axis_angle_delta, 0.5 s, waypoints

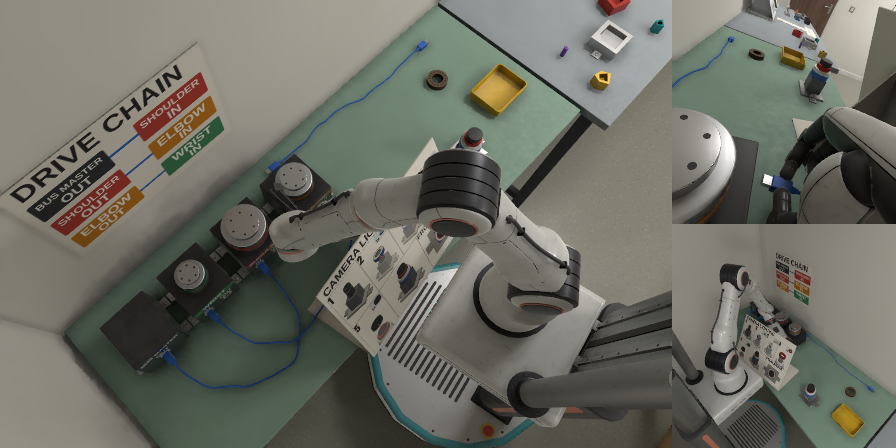R 496 22 40, 18 -13 -97, -44 -90 4, 2, tips 25 50 154, 26 82 157, 9 64 89, -14 61 79, -31 59 72. Base. Camera 233 398 1245, 20 -27 -94, -82 -57 -1

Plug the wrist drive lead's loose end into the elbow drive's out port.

position: 0.7 0.5 -1.0; rotation: 0.04 -0.04 1.00 9.4; gripper: 0.0; thumb: 0.1 1.5 -0.6; index: 0.2 -1.5 -0.8; middle: 0.0 -0.1 0.0; ring: -0.1 0.0 0.0; little: 0.1 0.0 0.1
base: 0.0 0.0 0.0
